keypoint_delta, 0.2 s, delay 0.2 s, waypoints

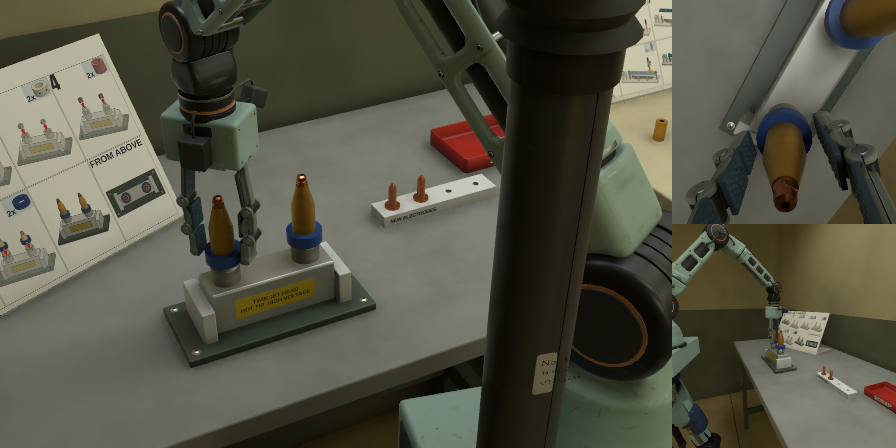R -154 642 930, 0 100 -1, 94 0 -33, 56. Base. Camera 775, -1 55 83, 100 2 0

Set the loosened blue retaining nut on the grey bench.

R499500499552500544451499458 B500500500
